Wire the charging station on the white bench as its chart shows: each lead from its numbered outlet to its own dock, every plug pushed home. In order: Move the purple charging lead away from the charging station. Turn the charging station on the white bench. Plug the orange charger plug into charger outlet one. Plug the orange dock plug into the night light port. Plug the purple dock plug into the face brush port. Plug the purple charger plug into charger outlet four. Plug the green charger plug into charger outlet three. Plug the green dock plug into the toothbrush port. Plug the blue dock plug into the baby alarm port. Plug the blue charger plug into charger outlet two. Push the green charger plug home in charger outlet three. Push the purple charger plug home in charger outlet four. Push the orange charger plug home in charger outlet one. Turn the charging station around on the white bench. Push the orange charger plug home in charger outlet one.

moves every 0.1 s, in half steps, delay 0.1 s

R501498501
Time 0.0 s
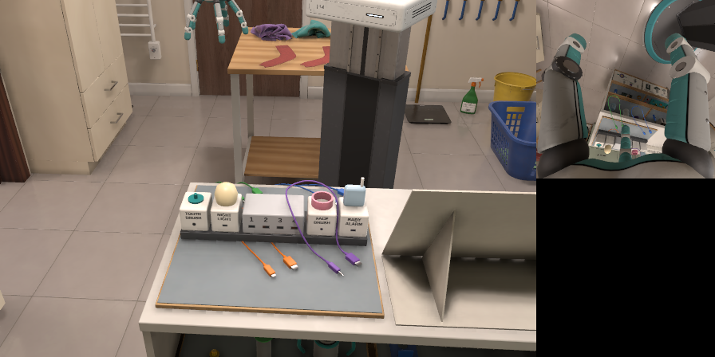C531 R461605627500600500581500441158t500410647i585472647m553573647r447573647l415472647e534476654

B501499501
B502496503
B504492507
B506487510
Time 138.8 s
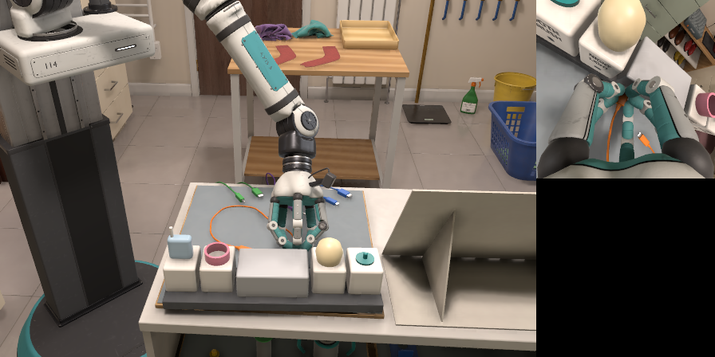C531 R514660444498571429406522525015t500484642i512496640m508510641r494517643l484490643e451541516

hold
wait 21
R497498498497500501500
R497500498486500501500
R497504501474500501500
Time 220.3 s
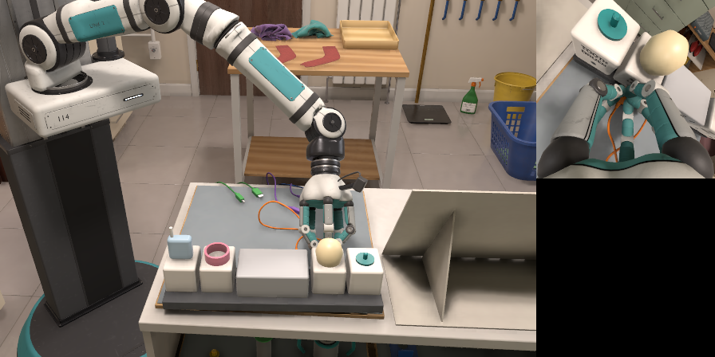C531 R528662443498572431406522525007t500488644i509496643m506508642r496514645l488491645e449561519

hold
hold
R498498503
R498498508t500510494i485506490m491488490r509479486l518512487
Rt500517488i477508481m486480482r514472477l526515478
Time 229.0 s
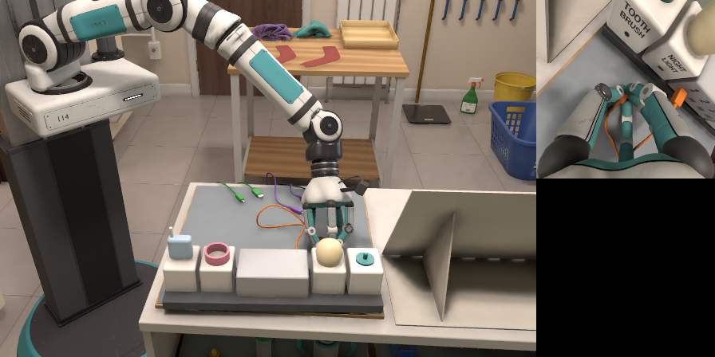C531 R531669453504579438403519517011t500490647i511497648m507510648r491517645l482490645e450561521

Rt500502499i490503499
Rt500504497m498496498r496501501l497502501
R495502501t500502498i493501497m499497499r496501502
R496496502t500498499i498499497m501499499r497499502l499503502
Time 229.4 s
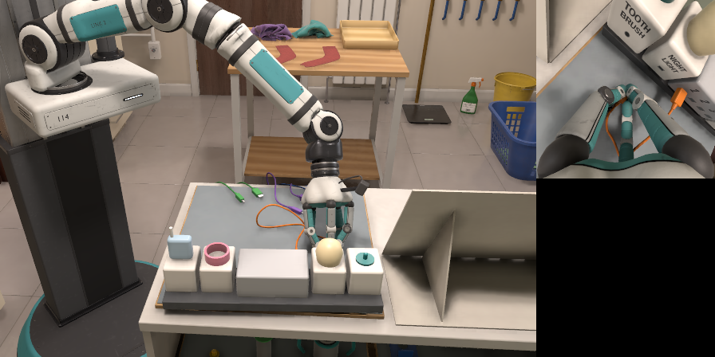C531 R531669453504579438403519517011t500491648i509498652m506511648r491518645l482490645e450561521

R497490501t500496499i503498496m503501499r500495502l503504502
R497482501t500492498i509496496m505504499r499497501l501504501
R497474501500504500500t500490499i511496496m507507500r498500500l498503500
R497468501500510500500t500488499i512496498m507509500r495504499l493502499
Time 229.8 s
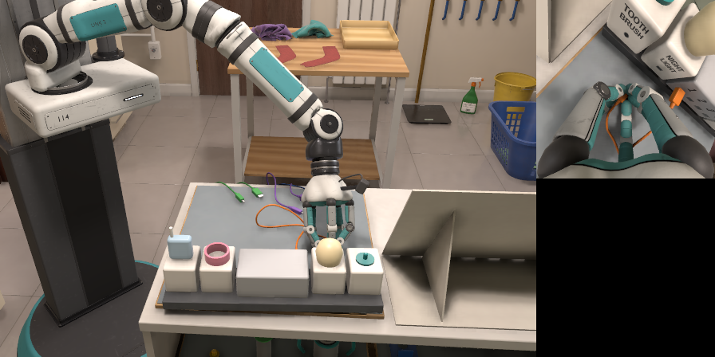C531 R531668453504579438403519517014t500487647i511497648m507511646r490517647l482491647e450560521

R496470500500514500500t500488500i513496499m508510500r492507499l489501499
R496478500500512500500t500489500i511496500m507509500r490509499l487499499
R497488501500508500500r494507500l491498500
R497494501r498503500l497498500
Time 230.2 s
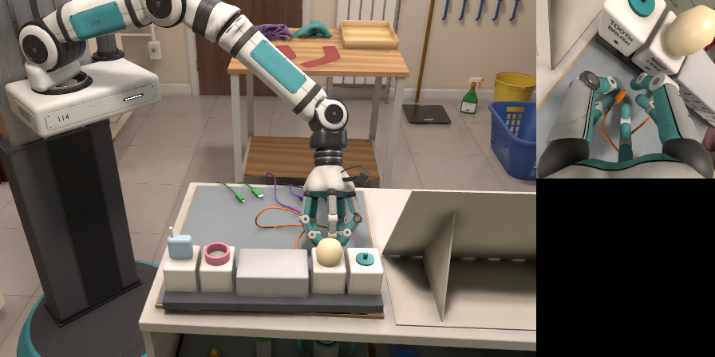C531 R531662453499579438405519525038t500473646i525492646m515521646r483523646l473493646e449559522

hold
Rr502499500l502499500
hold
hold
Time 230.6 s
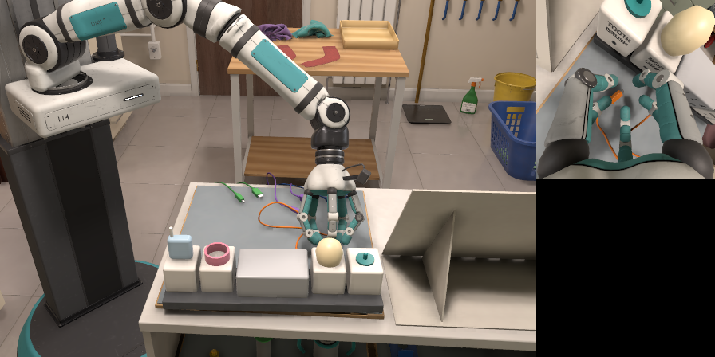C531 R531662453498579438405519527046t500469646i529491646m518525646r481526646l470491646e450559522

R500498504498514496500t500501500i499500500m499499500
R499496509498528492500
R500496512496532491500t500504499i494502498m496495498r503496499l505502499
R499494509496530491500t500501500i499500500m500499500r500500501l500500501
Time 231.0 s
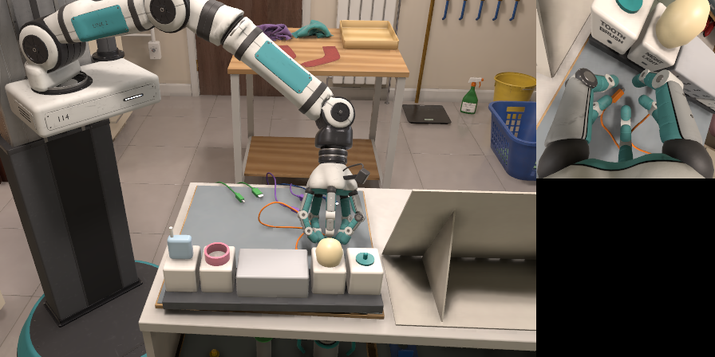C531 R531662455493578438411522539044t500470646i528491646m517524646r482525646l471490646e451562522

R498496508496532491500i499500500m500499500r500499500l501500500
R499498506494530490500t500503499i495502498m497496498r503496498l505501498
R496514500494518490500t500500501i500500501m500500501r500499500l501500500
R492526493494506490500t500503501i499501501m499499501r502498501l503501501
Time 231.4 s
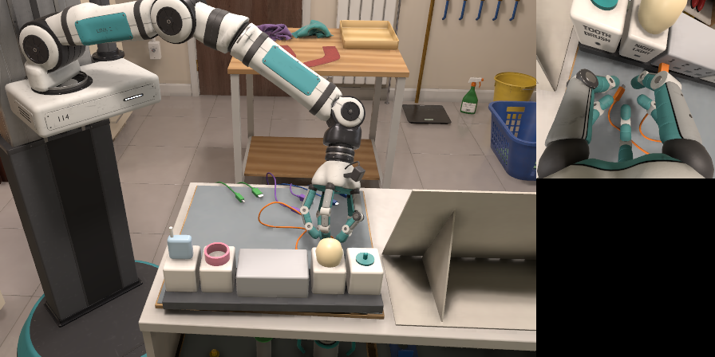C531 R531662456485577438423530556038t500472646i524492645m515521645r484522645l474491645e453568523

R493526489t500502499i498501499m498498499r501498499l503501499
R493518491t500501500i500500501m500500501r500501501l499500501
R498510496t500503500i497501500m498498500r501498500l502501500
R501506503t500505501i496501501m498496501r502497501l504502501
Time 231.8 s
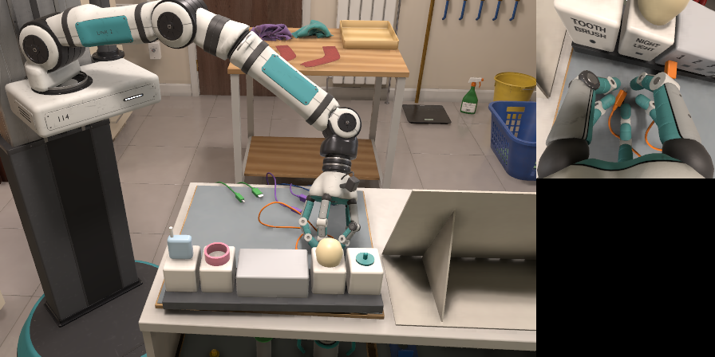C531 R530667454487576437425534556035t500474646i524492646m515520646r485521646l476492646e453570523

R503506507503500507500t500509500m497496500r504493501l508503500
R504506505508500514500t500505500i495502500m497495500r505492501l510503500
R505506503510500518500t500505500i495502500m497496500r504492501l505502500
R502506501509500517500t500505500i495502500m497496500r497500500l506503499
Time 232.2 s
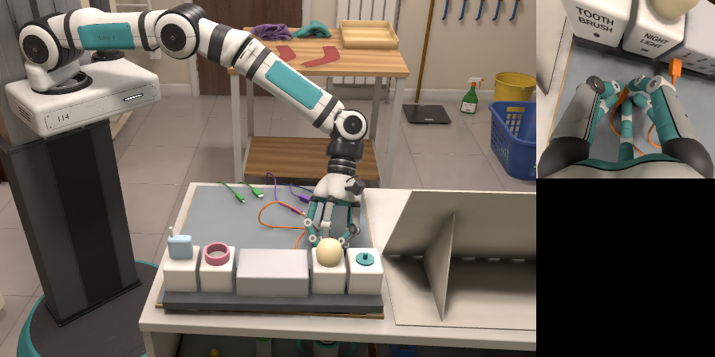C531 R532669455481577440423526558022t500481646i519494647m512516647r491516647l482492648e455576522

R499504502505500512500i495501500m497496500l505504499
Rt500501499i498500499m499499499r499495498l502504498
Rt500502498i495501497m497496497r503490497l505506496
Rt500505496i492503494m495493494r505486495l509507494
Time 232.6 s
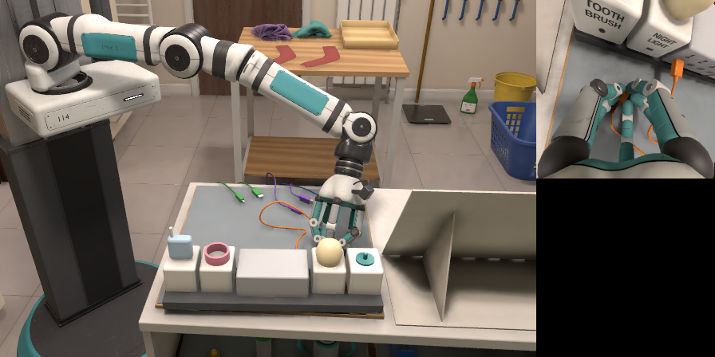C531 R532669455476578442421519558016t500485646i514495646m509512646r493516646l486491647e456587522

Rt500508495i489504493m493490493r507484492l512509492
Ri490503494m493492494l513509492
Rr505485492
hold
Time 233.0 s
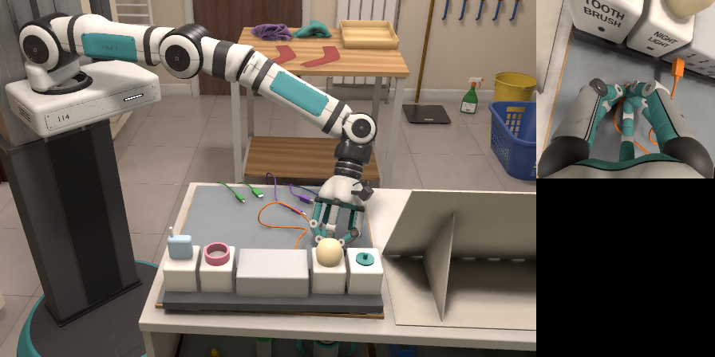C531 R532670455476578442421519558007t500489644i509496643m506508643r496514646l488491645e456587522

Ri493503496
hold
R495490501
R495482501
R496470500
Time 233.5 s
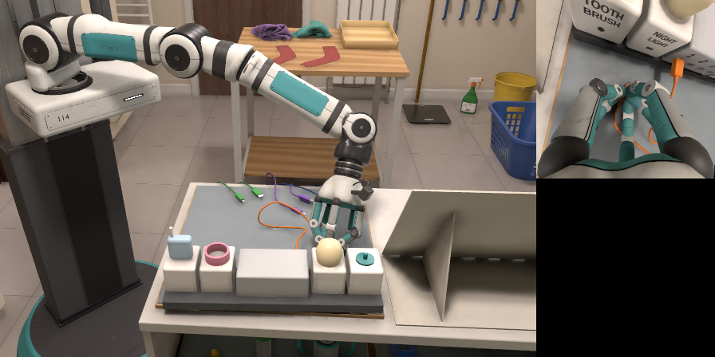C531 R532669455476578442421519558007t500489643i509496643m506508643r497514646l488491645e455586522

R496466500
R496476500
hold
hold
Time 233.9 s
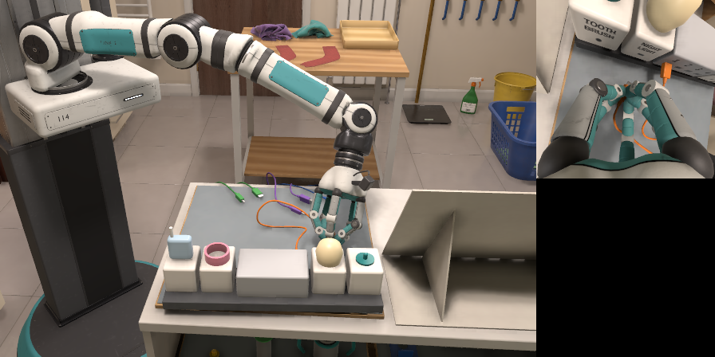C531 R532664455476578442421519558007t500489643i509496643m506508643r497514646l488491645e455581522

hold
R496492495500494500500
R493490489500488500500
R484486479500480500500
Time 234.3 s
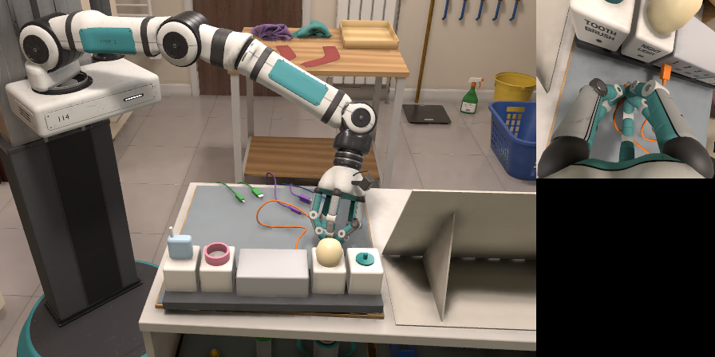C531 R532663455477578441419519556007t500489643i509496643m506508643r497514646l488491645e455580522

R478488471500474500500
R478490466501472498500
R482494468501474498500
R488496477501484498500
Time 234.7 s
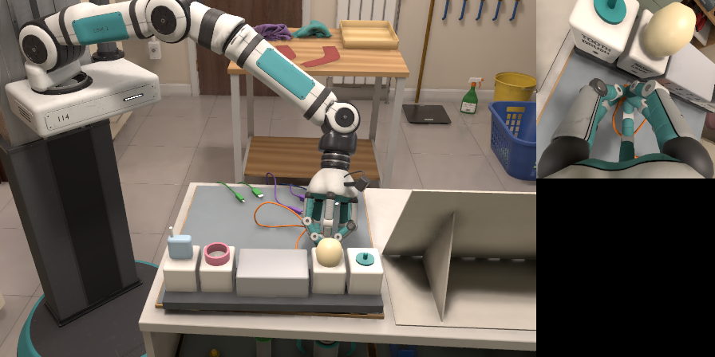C531 R528662448489578438410519540007t500489643i509496643m506508643r497514646l488491645e451567520

R494500487501494498500
hold
R497498498
hold
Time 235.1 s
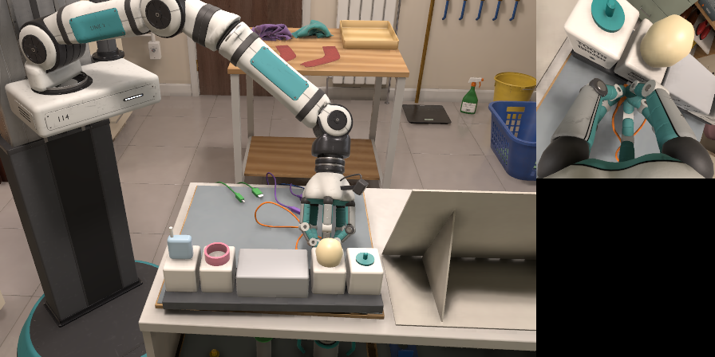C531 R528662445493578438409519535007t500489643i509496643m506508643r497514646l488491645e450563518

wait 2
R497498501500500507500
R500500500500502516500
R502502501498504520500
R500502500499504518500
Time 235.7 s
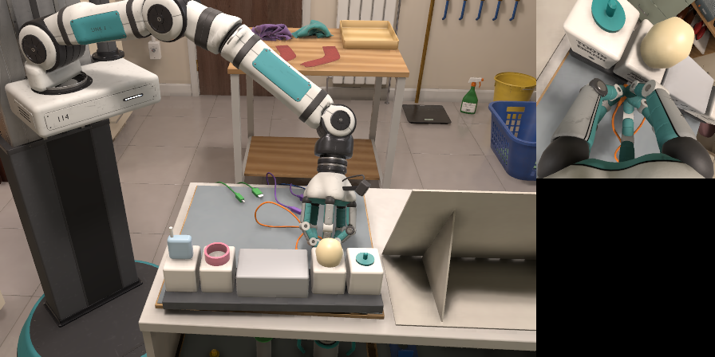C531 R528662445488578438408514536007t500489643i509496643m506508643r497514646l488491645e451567518

R497500501501502510500
hold
hold
hold
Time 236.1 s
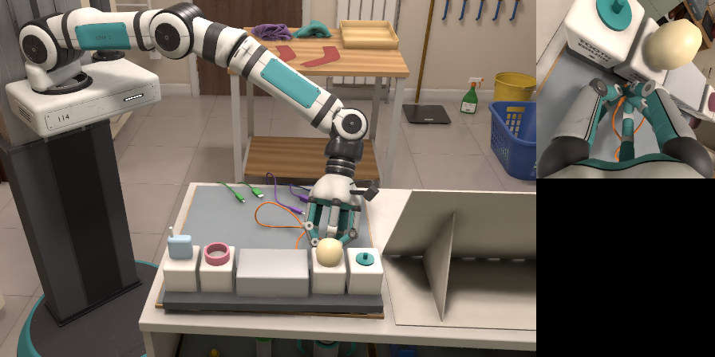C531 R528663445480576438408506538007t500489643i509496643m506508643r497514646l488491645e453574518

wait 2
R498498496
R496498495
R496498495
hold
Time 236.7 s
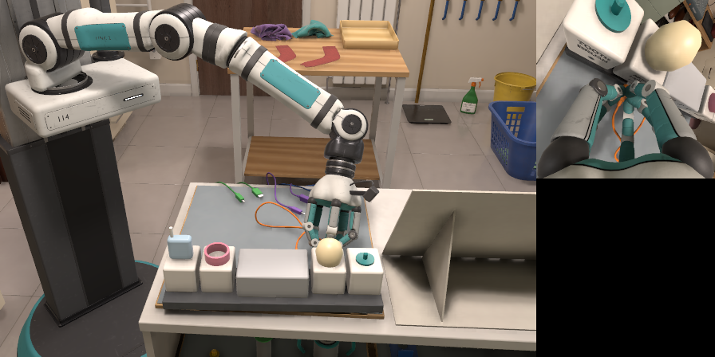C531 R528663445480576438408506538007t500489643i509496643m506508643r497514646l488491645e453575518

hold
hold
hold
R497496498
R496496495
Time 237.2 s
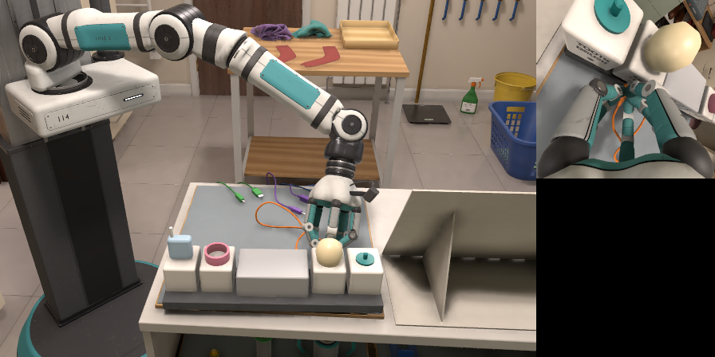C531 R528663444480576438408506538007t500489643i509496643m506508643r497514646l488491645e453575518

R496498495
hold
hold
R497498501
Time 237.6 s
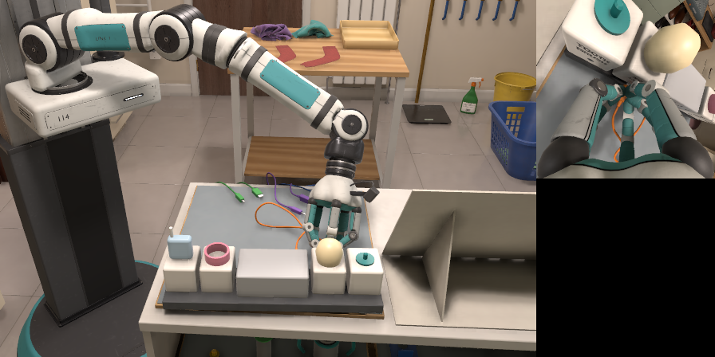C531 R528663444480576439408506538007t500489643i509496643m506508643r496514646l488491645e453575518

hold
hold
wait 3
R494496499
hold
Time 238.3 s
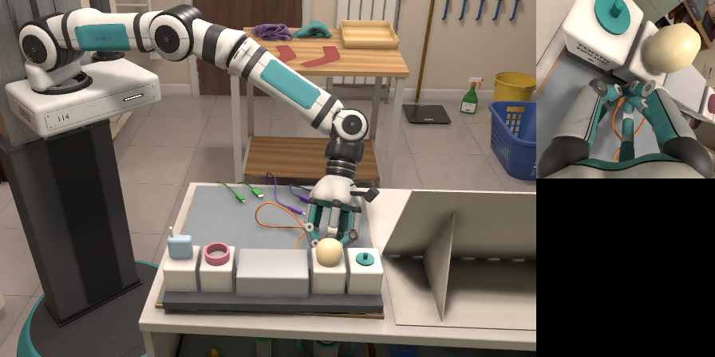C531 R528663444480576438408506538007t500489643i509496643m506508643r496514646l488491645e453575518

hold
hold
R496496500
R496494500
hold
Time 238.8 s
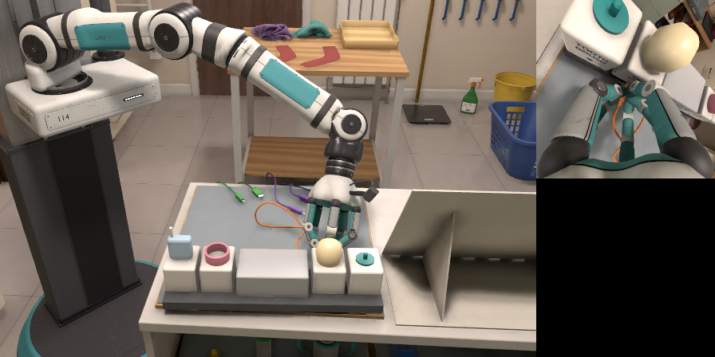C531 R528663444480576438408506538007t500489643i509496643m506508643r497514646l488491645e452575518

R497494501
R498494499
R497498501
hold
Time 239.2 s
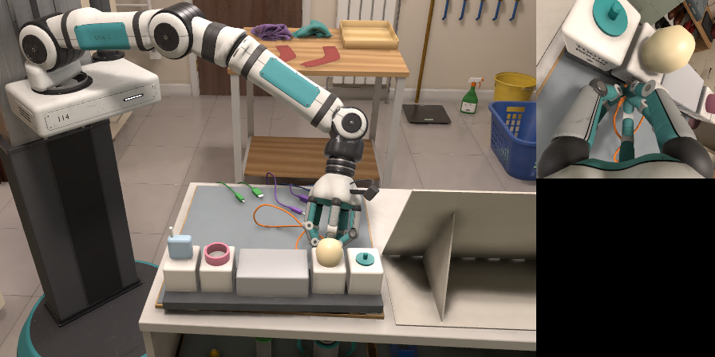C531 R528662444480576438408506538007t500489643i509496643m506508643r496514646l488491645e452574518

hold
hold
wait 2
R496496500
R496494500
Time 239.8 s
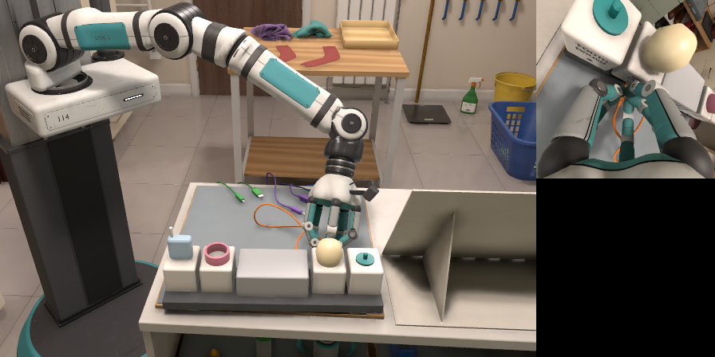C531 R528662444480576438408506538007t500489643i509496643m506508643r497514646l488491645e452574518

hold
hold
R496498500
hold
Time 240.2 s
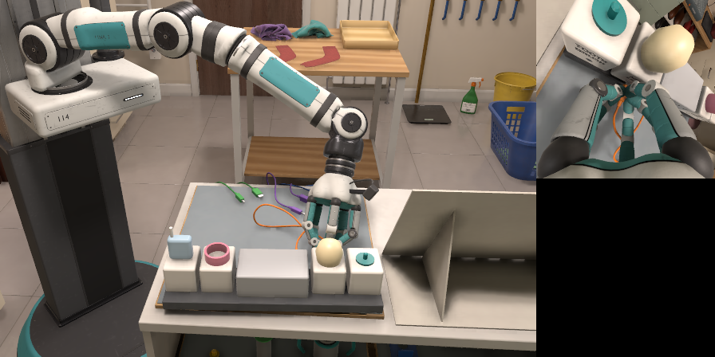C531 R528662444480576438408507538007t500489643i509496643m506508643r497514646l488491645e452574518

hold
hold
R496496502
R498496503
R501494503
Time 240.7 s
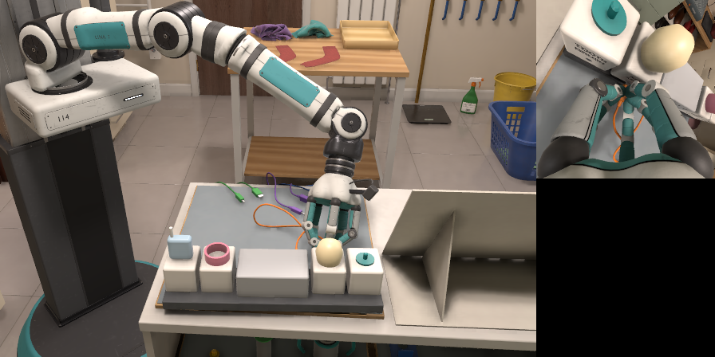C531 R528662444480576438408506538007t500489643i509496643m506508643r497514646l488491645e452574518

R502492501
hold
R498496499
R498498496
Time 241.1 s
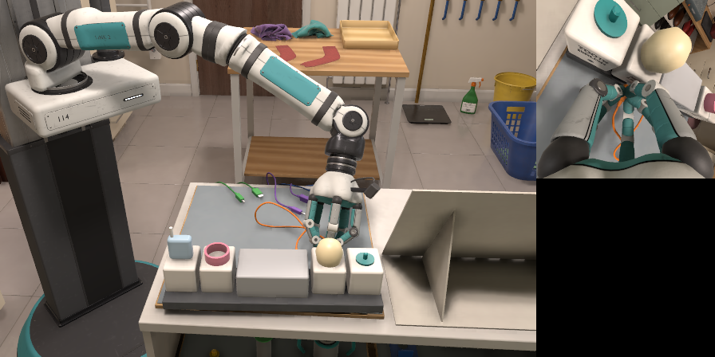C531 R528661444480576438408506538007t500489643i509496643m506508643r497514646l488491645e453574518

R498496496
hold
R497498498
hold
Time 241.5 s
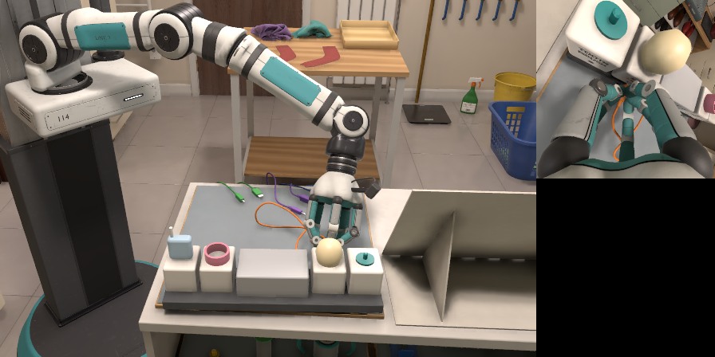C531 R529661444480576438408506538007t500489643i509496643m506508643r496514646l488491645e453575518

R497498498
hold
hold
hold
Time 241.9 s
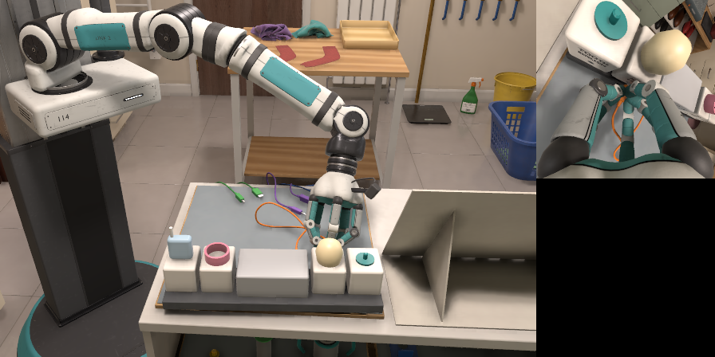C531 R529661444480576438408506538007t500489643i509496643m506508643r496514646l488491645e453575518

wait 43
R496498495
hold
hold
hold
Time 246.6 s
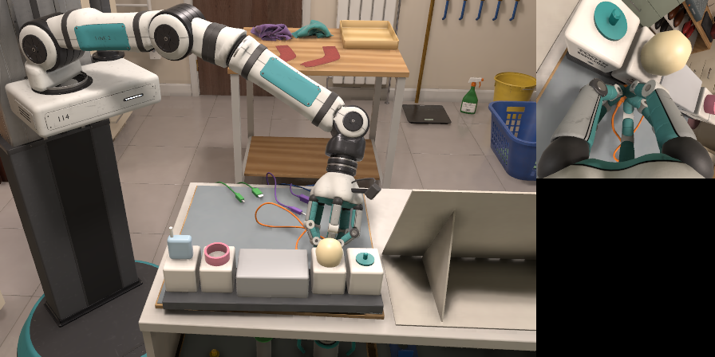C531 R529661444480576439408506538007t500489643i509496643m506508643r496514646l488491645e453575518

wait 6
R496498502
R495498504
R495500504
R495500501
R496498500
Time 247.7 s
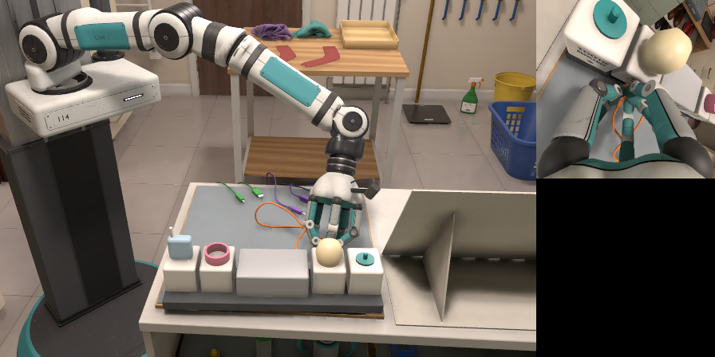C531 R528661444480576438408507538007t500489643i509496643m506508643r497514646l488491645e452574518

R496498495
hold
R496498495
hold
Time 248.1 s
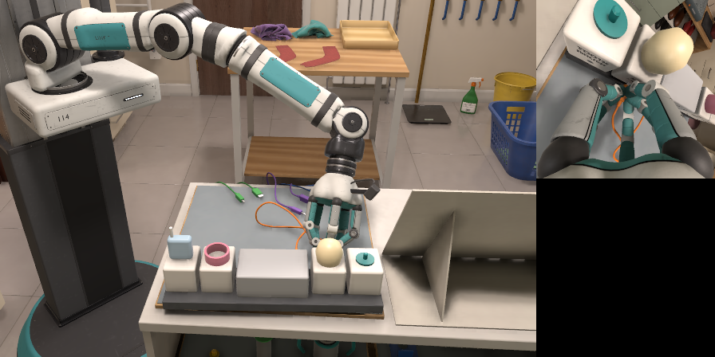C531 R528661444480576438408506538007t500489643i509496643m506508643r496514646l488491645e452575518

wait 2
R496498500
R496498502
R496496502
R497494501
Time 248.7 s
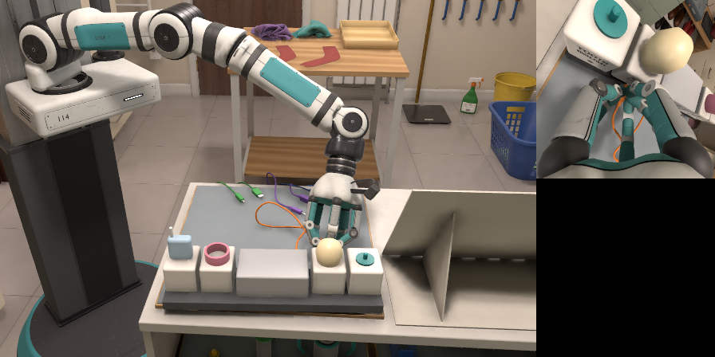C531 R528661444480576438408506538007t500489643i509496643m506508643r497514646l488491645e452575518

R498494499
R498496496
R497496493
hold
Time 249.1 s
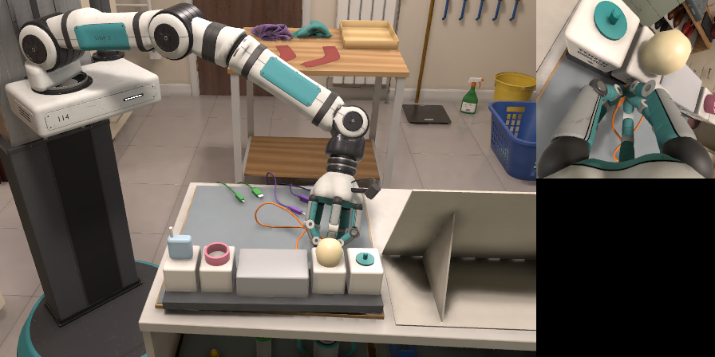C531 R529661444480576438408506538007t500489643i509496643m506508643r496514646l488491645e452575518

R497498501
hold
hold
hold
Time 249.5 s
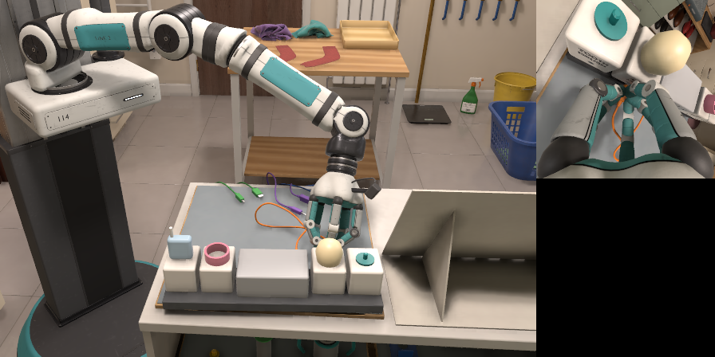C531 R529661444480576438408506538007t500489643i509496643m506508643r496514646l488491645e453575518

hold
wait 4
R497498498501500503500
R498498496500500507500
R498498496500500507500
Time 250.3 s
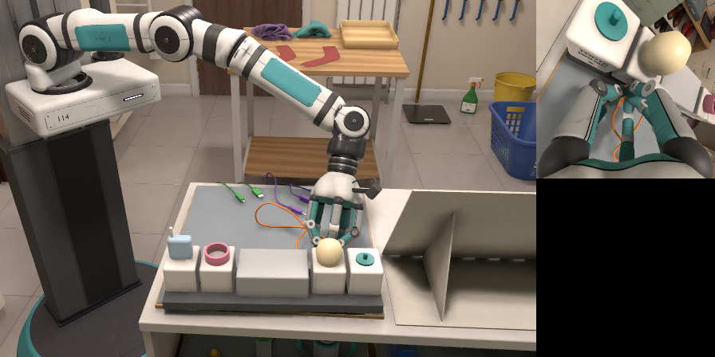C531 R529661444479576439408505538007t500489643i509496643m506508643r496514646l488491645e453576518

R498498496500500507500
R498498496500500507500
R495500497499500506500
R495500497
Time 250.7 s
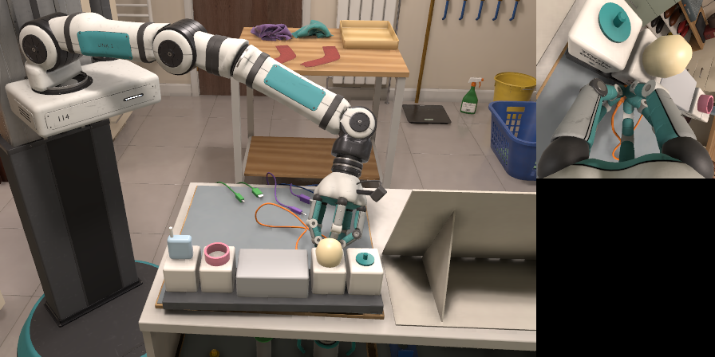C531 R529661444475575439407500538007t500489643i509496643m506508643r496514646l488491645e454583518

R495498497499500502500
R495498497
hold
hold
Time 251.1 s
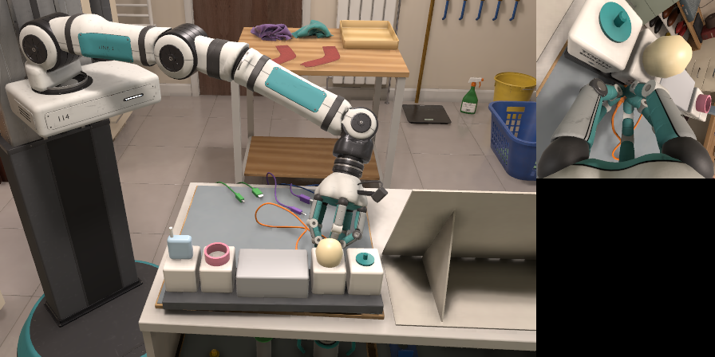C531 R529661443474575439407499538007t500489643i509496643m506508643r496514646l488491645e454585518

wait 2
R495498497496500500500
R495498497490500501500
R494498499487498502500
R494498499488500500500
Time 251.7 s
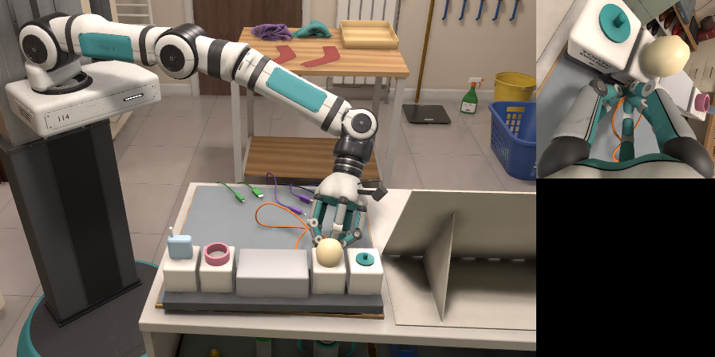C531 R529661444473572436407500538007t500489643i509496643m506508643r496514646l488491645e454586518

R495496497487500499500
R493498496486500501500
hold
hold
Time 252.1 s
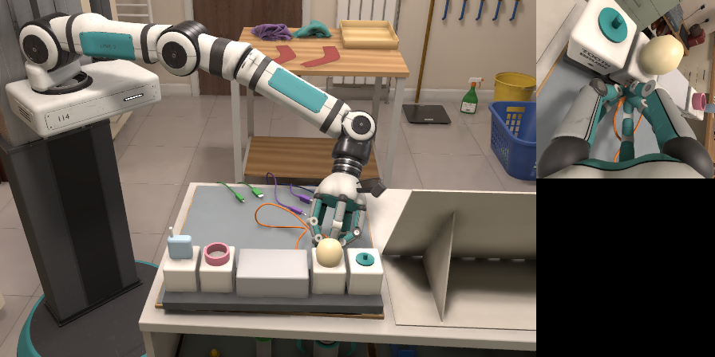C531 R529660444473566430407503538007t500489643i509496643m506508643r496514646l488491645e455585520

R494498494
hold
hold
hold
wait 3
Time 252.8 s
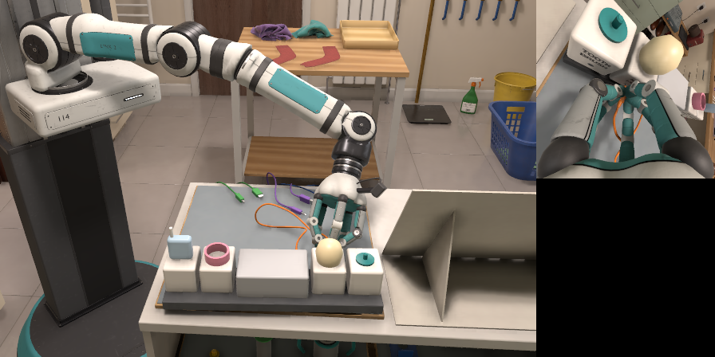C531 R529660444473566429407503538007t500489643i509496643m506508643r496514646l488491645e455585520

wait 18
R493500496t500509494i487505491m492489491r508480486l518511487
Rt500511494i486505490m491488490r509478485l519512486
R491500495i486505490m491488490l519512486
R490500497t500510494l519512486
